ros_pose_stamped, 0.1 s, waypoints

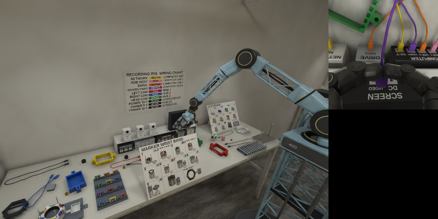R 333 -771 953, 12 -26 -96, 99 7 11, 0, tips 0 -13 158, 30 95 176, 0 8 160, -30 94 176. Base. Camera 1077 231 1636, -43 -81 -39, -89 45 5
pose: {position: {x: 0.3330, y: -0.7714, z: 0.9526}, orientation: {x: 0.680, y: 0.719, z: -0.051, w: 0.135}}
gripper: {position: 0.0000}
thumb: {thumb_x: 0.0000, thumb_y: -0.0126, thumb_z: 0.1579}
index: {index_x: 0.0303, index_y: 0.0949, index_z: 0.1763}
middle: {middle_x: 0.0000, middle_y: 0.0076, middle_z: 0.1603}
ring: {ring_x: -0.0303, ring_y: 0.0943, ring_z: 0.1761}
base: {forward: 0.0000, left: 0.0000, turn_left: 0.000}

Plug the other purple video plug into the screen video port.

pose: {position: {x: 0.3262, y: -0.7766, z: 0.9276}, orientation: {x: 0.687, y: 0.712, z: -0.058, w: 0.133}}
thumb: {thumb_x: 0.0000, thumb_y: -0.0035, thumb_z: 0.1524}
index: {index_x: 0.0303, index_y: 0.0943, index_z: 0.1763}
middle: {middle_x: 0.0000, middle_y: -0.0079, middle_z: 0.1503}
ring: {ring_x: -0.0303, ring_y: 0.0951, ring_z: 0.1762}
base: {forward: 0.0005, left: 0.0000, turn_left: 0.000}
